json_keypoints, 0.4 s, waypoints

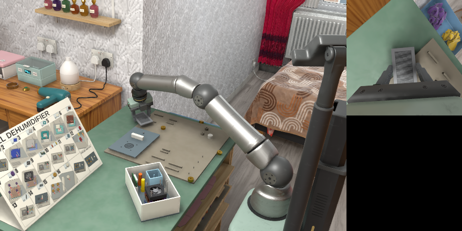R 738 -197 34, 9 -29 -95, -60 -78 17, 63. Base. Camera -121 1188 921, 39 -79 -47, -88 -47 5
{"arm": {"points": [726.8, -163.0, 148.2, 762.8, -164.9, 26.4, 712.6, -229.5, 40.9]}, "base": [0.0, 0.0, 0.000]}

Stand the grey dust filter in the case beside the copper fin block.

{"arm": {"points": [718.0, -153.3, 200.8, 750.0, -153.7, 79.3, 709.3, -214.9, 91.7]}}
